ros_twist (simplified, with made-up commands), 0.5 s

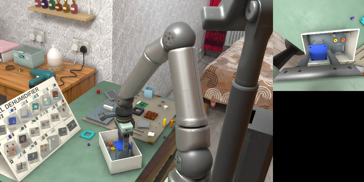R 380 -155 114, 0 0 -100, 74 -67 0, 59. Base. Camera -114 744 921, 39 -79 -47, -88 -46 5

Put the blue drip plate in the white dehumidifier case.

twist: {linear: {x: 0.003, y: 0.000, z: -0.071}, angular: {x: 0.00, y: 0.00, z: 0.00}}
gripper: {position: 0.050}
cmd_vel: {linear: {x: 0.000, y: 0.000}, angular: {z: 0.000}}
